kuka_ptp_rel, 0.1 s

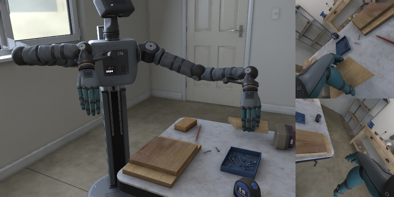R joints 105 52 -92 124 -112 82 -106, 439 -131 201, 0 0 -100, 100 0 0, 96, tips 15 -12 123, 21 106 124, 4 106 125, -13 107 122, -28 104 102. L joints 49 51 -5 42 71 -81 -70, 501 477 65, 6 4 -100, -81 59 -3, 91, tips 15 8 124, 21 -98 125, 4 -98 125, -12 -99 121, -28 -92 108. Torso joints 631. Camera 1378 -170 520, -92 24 -31, 26 96 -4

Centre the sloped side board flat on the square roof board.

L: PTP_REL {A1 -1.25, A2 0.01, A3 0.25, A4 3.41, A5 0.21, A6 -0.72, A7 2.36}
L: GRIP(76.0)
